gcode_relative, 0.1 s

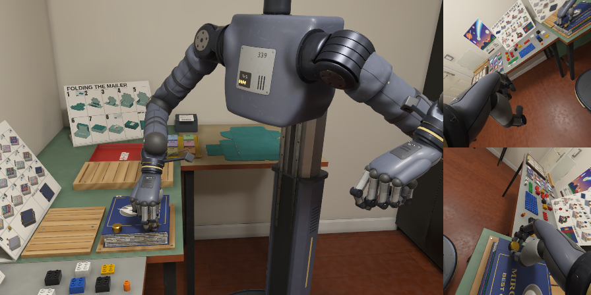R 378 -109 70, -1 0 -100, 74 68 -1, 16, tips 15 31 124, 23 64 125, 5 61 125, -10 42 56, -22 42 51. L 230 434 303, 0 0 -100, -88 48 0, 22, tips 16 -21 107, 17 -73 108, 6 -44 74, -10 -40 66, -21 -39 60. Base. Camera 823 685 631, -61 -71 -35, -76 65 2

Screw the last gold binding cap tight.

T1 G91 G1 X0.3 Y-0.1 Z0.0 A0.1 B-0.1 C-11.0 S1.7
T2 G91 G1 X0.0 Y0.0 Z0.0 A0.0 B0.0 C0.0 S21.9
